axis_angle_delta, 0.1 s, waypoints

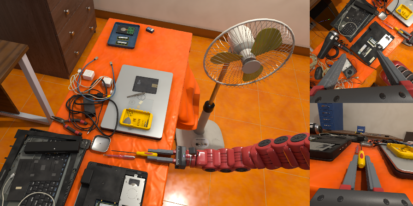R 632 -218 16, 99 12 -1, 12 -99 0, 18. L 711 160 399, 33 -29 -90, -65 -76 1, 80. Camera 595 193 902, 6 -60 -80, -98 -20 7

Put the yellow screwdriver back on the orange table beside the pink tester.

right position: 0.0 0.0 -0.2; rotation: 0.10 0.29 -0.95 0.4; gripper: 0.1
left position: 0.0 0.0 0.0
